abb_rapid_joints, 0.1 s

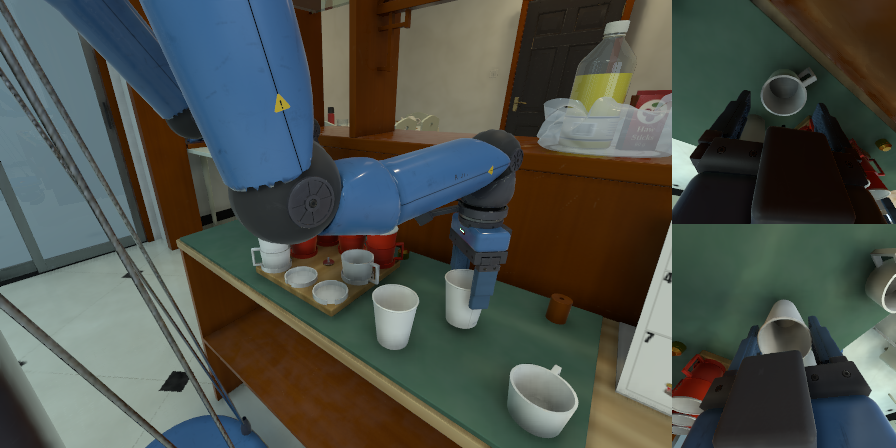R joints 14 7 89 0 -95 31, 469 -314 90, 0 0 -100, -71 -71 0, 66. L joints 0 27 59 0 -87 26, 594 213 91, 0 0 -100, 44 -90 0, 90. Torso joints 711. Base. Camera -3 -444 393, 68 63 -38, 67 -74 -2
T_ROB_R: MoveAbsJ [14.0,6.8,88.7,-0.2,-95.2,31.0], vmax, fine, tool0;
T_ROB_R: g_MoveTo 66.4;
T_ROB_L: MoveAbsJ [-0.2,27.2,59.4,0.3,-86.6,26.2], vmax, fine, tool0;
T_ROB_L: g_MoveTo 90.1;
Set_torso [711.2];
Set_base [0.0,0.0,0.0];

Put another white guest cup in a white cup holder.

T_ROB_R: MoveAbsJ [9.0,5.5,96.6,-0.3,-101.7,35.9], vmax, fine, tool0;
T_ROB_R: g_MoveTo 65.7;
Set_base [0.0,0.1,0.0];
